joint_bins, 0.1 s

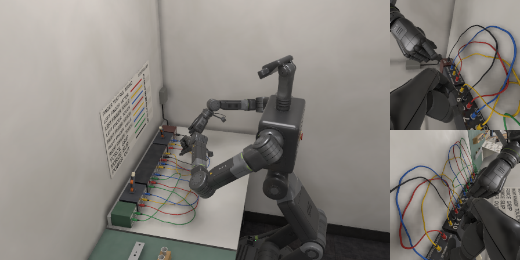R joints 36 52 -40 99 81 -54 -86, 512 -234 132, 62 -1 -78, -11 99 -10, 28, tips 16 17 107, 16 77 108, 6 43 74, -10 40 66, -21 39 59. L joints 51 15 -70 95 24 -55 -21, 511 -72 123, 66 11 -74, -12 99 3, 9, tips 15 -30 124, 15 -64 125, 6 -44 74, -10 -40 66, -21 -39 60. Torso joints 363. Base. Camera -141 1465 1296, 30 -80 -53, -94 -34 -1

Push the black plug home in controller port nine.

128 128 128 128 128 128 128 73 128 128 128 128 128 128 128 128 128 128 128 128 128 128 128 127 130 128 132 127 126 129 23 128 128 128 128 128 128 128 128 128 128 128 128 128 128 128 128 128 128 128
